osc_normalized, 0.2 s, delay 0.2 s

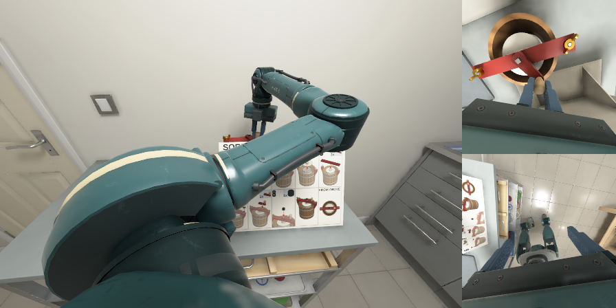R 337 -104 376, 0 0 -100, 0 -100 0, 110. L 423 514 225, -1 0 -100, 59 -81 0, 20. Base. Head 62 35. Camera 71 78 513, 39 73 -57, 88 -47 0

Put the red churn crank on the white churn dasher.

[0.000, 0.000, 0.000, 0.000, 0.000, 0.000, -1.00, 0.049, 0.012, 0.000, 0.000, 0.001, 0.216, 0.99, 0.000, 0.000, 0.000, 0.000, 0.000]
